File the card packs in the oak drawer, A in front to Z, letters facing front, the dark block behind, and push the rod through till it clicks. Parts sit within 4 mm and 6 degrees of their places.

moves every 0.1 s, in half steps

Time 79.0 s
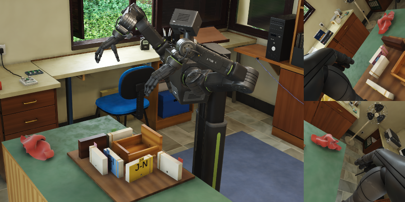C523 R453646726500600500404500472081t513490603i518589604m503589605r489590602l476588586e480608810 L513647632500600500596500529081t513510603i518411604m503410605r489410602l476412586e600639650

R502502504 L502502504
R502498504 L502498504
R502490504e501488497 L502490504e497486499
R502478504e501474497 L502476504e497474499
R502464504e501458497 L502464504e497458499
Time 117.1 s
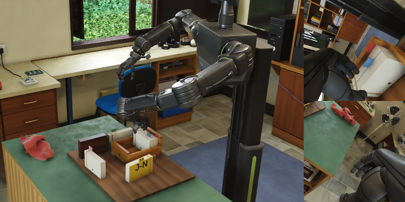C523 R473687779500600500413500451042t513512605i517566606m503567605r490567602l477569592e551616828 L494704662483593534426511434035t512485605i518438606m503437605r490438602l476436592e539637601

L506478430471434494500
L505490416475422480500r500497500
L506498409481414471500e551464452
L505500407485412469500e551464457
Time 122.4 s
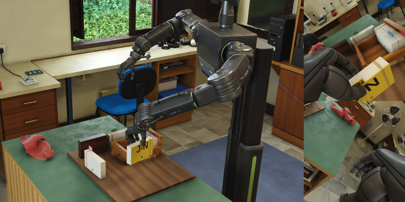C523 R473687779500600500413500451042t513512605i517566606m503567605r490567602l477569592e551616828 L496693616515598514568500427019t513478604i518446606m503447605r489449603l477450592e568619579

L496456566503438494500e516456496
L495480576504432495500
L496492574505436497500e483454510
L497498568505440497500e476466511
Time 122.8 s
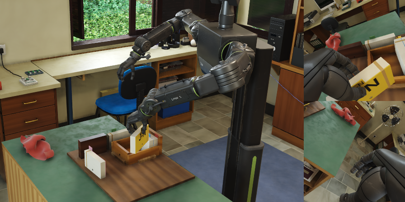C523 R473687779500600500413500451042t513512605i517566606m503567605r490567602l477569592e551616828 L494688628512597520590498457019t513479605i518447606m503447605r489449603l477450592e569611579

L500502569507440496500e484504504
L498502573507436496500e488544500
L497502575506430499500e477564504
Re504502502 L494502582507420501500e452562521
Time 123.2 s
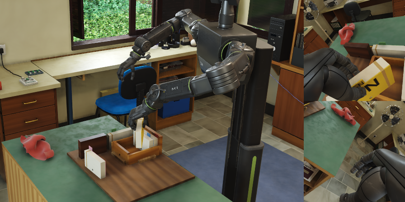C523 R473687779500600500413500451042t513512605i517566606m503567605r490567602l477569592e551616828 L494688641506596527600496492019t513479605i518447606m503447605r489449603l477450592e565616580

L492500592508412502500e422554540
L492502595509410504500e401546556
L492510587507420505500e394540572
L496534562505444501500e418538563
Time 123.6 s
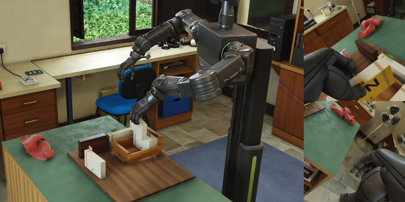C523 R473687779500600500413500451042t513512605i517566606m503567605r490567602l477569592e551616828 L492688657490595530591496542019t513479605i518447606m503447605r489449603l477450592e550625588

L501556534503468501500e451540544
L503564510e481538523
L504554500e494532513
L505534497e499516505
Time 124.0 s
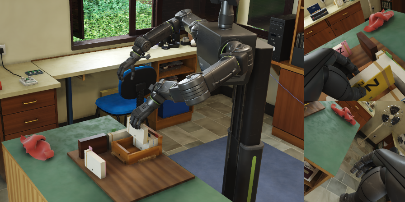C523 R473687779500600500413500451042t513512605i517566606m503567605r490567602l477569592e551616828 L491698661486594530584495554019t513479605i518447606m503447605r489449603l477450592e544632594

Le499506503
hold
L502502499
hold
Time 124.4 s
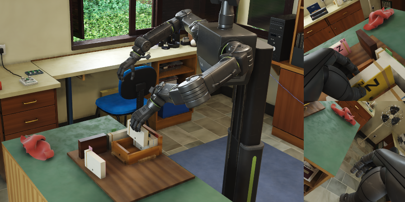C523 R473687779500600500413500451042t513512605i517566606m503567605r490567602l477569592e551616828 L491700661486594530584496554019t513479605i518447606m503447605r489449603l477450592e544633595

L502504496
L502512496503504501500
L501520495504506502500
L503522494
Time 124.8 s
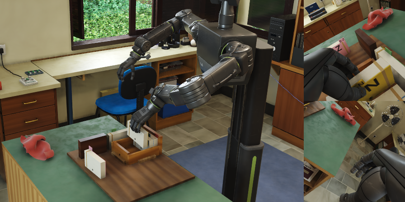C523 R473687779500600500413500451042t513512605i517566606m503567605r490567602l477569592e551616828 L491701661486594531585495552019t513479605i518447606m503447605r489449603l477450592e545634594

L507520492
L508514493499500498500
L505512497495500496500
L500512500493500492500e482488513
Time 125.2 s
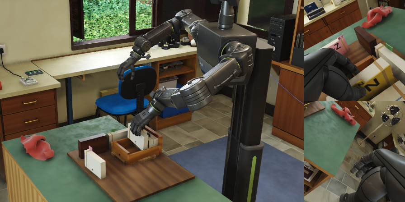C523 R473687779500600500413500451042t513512605i517566606m503567605r490567602l477569592e551616828 L492704660487594531585495552019t513479605i518447606m503447605r489449603l477450592e546636594

L495516503491500489500t500481494m500502499r501504499
L491522505493500483500
L489530504498502480500
L487532501504502479500
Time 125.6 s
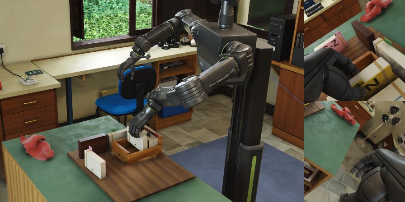C523 R473687779500600500413500451042t513512605i517566606m503567605r490567602l477569592e551616828 L490708661495596527585490552019t513479605i519447606m503447605r490449603l477450592e541635598

L489532497510500478500
L496528498513500479500
L503524501514500480500
L504516500
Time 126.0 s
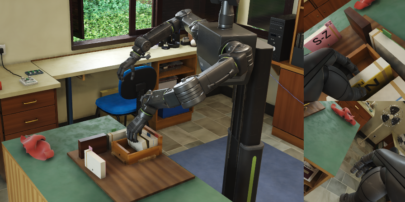C523 R473687779500600500413500451042t513512605i517566606m503567605r490567602l477569592e551616828 L489713661508594533583475550019t513479605i519447606m503447605r490449603l477450592e541636599

L504510500
hold
hold
R503502494500498500500 Lt501483495
